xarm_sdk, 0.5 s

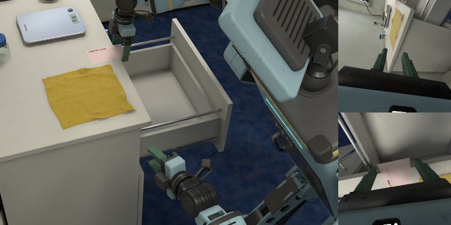R 330 -717 831, 9 0 -100, 0 100 -1, 93. L 418 -172 898, 21 -95 -21, -4 20 -98, 36. Camera 813 730 2064, -30 -64 -71, -93 37 6
right.set_servo_cartesian([329.9, -717.4, 830.9, -179.7, 5.4, -179.8])
right.set_gripper_position(716)
left.set_servo_cartesian([417.9, -172.3, 898.3, -102.1, 0.2, -167.4])
left.set_gripper_position(277)

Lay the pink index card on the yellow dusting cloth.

right.set_servo_cartesian([329.9, -717.2, 827.3, -179.7, 5.5, -179.7])
right.set_gripper_position(562)
left.set_servo_cartesian([417.8, -172.2, 898.4, -102.1, 0.2, -167.4])
